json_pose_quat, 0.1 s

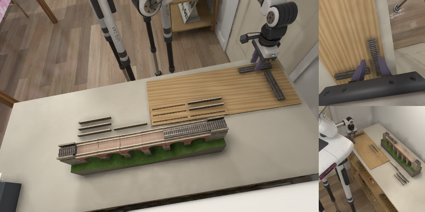R 673 254 55, 0 0 -100, -90 43 -1, 35. Base. Camera 932 -302 670, -46 16 -87, 52 85 -12
{"arm": {"position": [0.673, 0.254, 0.055], "rotation": [0.002, -0.532, 0.847, -0.002], "gripper": 0.035}, "base": [0.000, 0.000, 0.000]}

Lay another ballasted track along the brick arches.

{"arm": {"position": [0.670, 0.269, 0.049], "rotation": [0.002, -0.531, 0.847, 0.000]}}
